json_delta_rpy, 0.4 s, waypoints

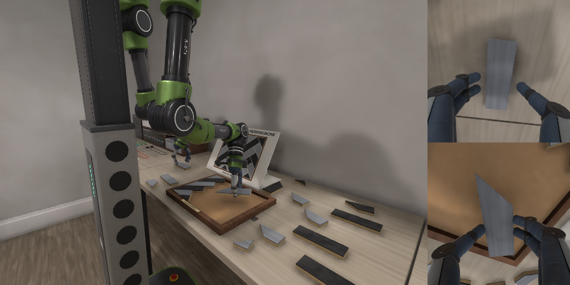R 296 -199 867, 9 3 -100, 79 61 9, 43, tips 0 -30 145, 12 30 147, -12 30 147. L 360 360 840, 3 0 -100, -100 -3 -3, 59, tips 0 39 146, 12 -38 147, -12 -38 147. Base. Camera -252 -744 1235, 61 77 -21, 78 -62 -1

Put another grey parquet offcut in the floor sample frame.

{"right": {"position": {"x": -34.7, "y": 32.9, "z": 0.0}, "rotation": {"roll": -0.7, "pitch": 3.9, "yaw": 29.3}, "grip": 0.22, "thumb": {"thumb_x": 0.0, "thumb_y": 8.7, "thumb_z": -1.9}, "index": {"index_x": 0.0, "index_y": -7.4, "index_z": -1.2}, "middle": {"middle_x": 0.0, "middle_y": -7.4, "middle_z": -1.2}}, "left": {"position": {"x": -0.4, "y": 0.0, "z": 0.2}, "thumb": {"thumb_x": 0.0, "thumb_y": 0.2, "thumb_z": 0.0}, "index": {"index_x": 0.0, "index_y": -0.3, "index_z": 0.0}, "middle": {"middle_x": 0.0, "middle_y": -0.3, "middle_z": 0.0}}, "base": {"forward": -0.1, "left": 0.0, "turn_left": 0.0}}
